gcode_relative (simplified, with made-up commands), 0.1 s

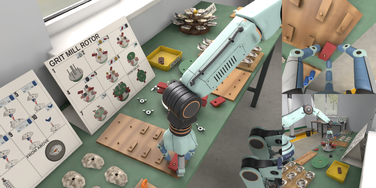R 351 485 770, 0 0 -100, -100 2 0, 52, tips 0 -34 147, 29 17 147, -29 17 147. Base. Camera 200 930 1441, 39 -66 -65, -88 -47 -6

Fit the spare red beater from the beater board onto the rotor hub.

G91 G1 X0.0 Y0.0 Z0.0 A0.0 B0.0 C0.0 S48.9
M100 (thumb) 0.0 6.5 0.0
M100 (index) -5.1 -3.1 0.0
M100 (middle) 5.1 -3.5 -0.1
